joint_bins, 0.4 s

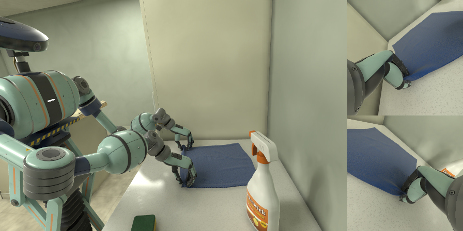R joints 73 18 -95 88 -147 65 -103, 610 6 927, 6 1 -100, 99 13 6, 14, tips 15 28 125, 21 56 126, 4 59 126, -12 59 122. L joints 17 16 -7 107 7 -82 17, 575 265 927, 6 2 -100, -99 -11 -6, 16, tips 14 -26 125, 21 -55 126, 4 -58 125, -12 -58 122. Torso joints 500. Camera 740 -601 1401, -22 92 -31, 97 19 -12

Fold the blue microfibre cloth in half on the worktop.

129 129 128 130 128 129 128 1 128 133 128 128 124 127 128 123 128 128 122 128 128 128 128 129 128 127 128 0 128 124 128 128 132 127 128 133 128 128 133 128 128
